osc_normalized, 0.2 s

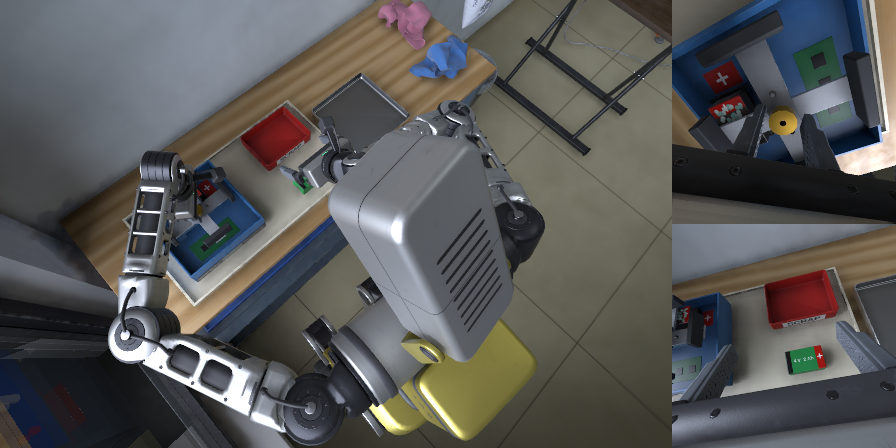R 460 -72 990, 74 6 -67, 8 -100 0, 110. L 535 194 910, 0 0 -100, -85 53 0, 39. Base. Camera 112 178 1746, 22 -25 -94, -63 -78 6

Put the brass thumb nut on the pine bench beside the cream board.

[0.000, 0.000, 0.000, 0.000, 0.000, 0.000, -1.00, 0.000, 0.000, 0.000, -0.001, -0.002, -0.489, 0.29, 0.000, 0.000, 0.000]
